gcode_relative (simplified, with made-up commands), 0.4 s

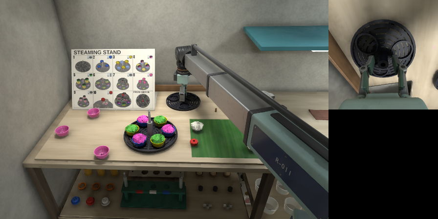R 623 -734 845, 0 0 -100, -17 98 0, 46. Base. Camera 272 268 1456, 35 -76 -55, -91 -40 -3

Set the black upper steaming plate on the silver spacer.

G91 G1 X0.0 Y0.0 Z0.0 A0.0 B0.0 C0.0 S3.2
